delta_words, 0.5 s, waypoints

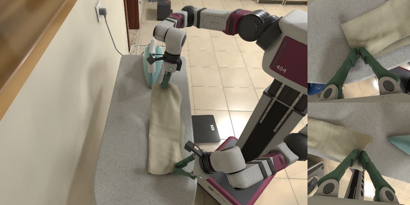R 47 642 674, -17 97 -16, 4 17 98, 2. L 90 739 342, -65 74 20, 24 -4 97, 2. Camera 1642, 0 75 67, 100 0 0

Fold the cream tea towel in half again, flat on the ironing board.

R right 0 close 2 L right 0 open 28
